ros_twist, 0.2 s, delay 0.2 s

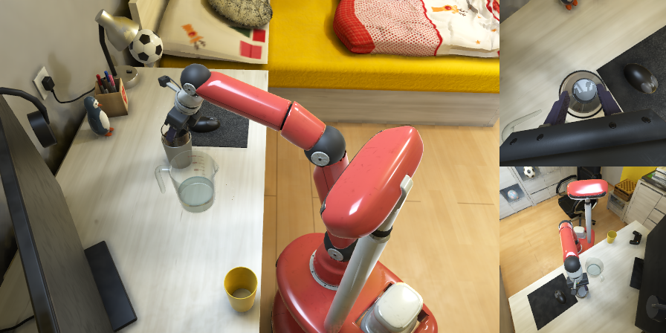R 552 228 128, 38 18 -91, 42 -91 0, 51. Camera -177 589 877, 49 -43 -76, -67 -74 -1

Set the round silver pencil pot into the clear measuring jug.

twist: {linear: {x: 0.000, y: 0.001, z: -0.002}, angular: {x: 0.00, y: 0.00, z: 0.00}}
gripper: {position: 0.062}
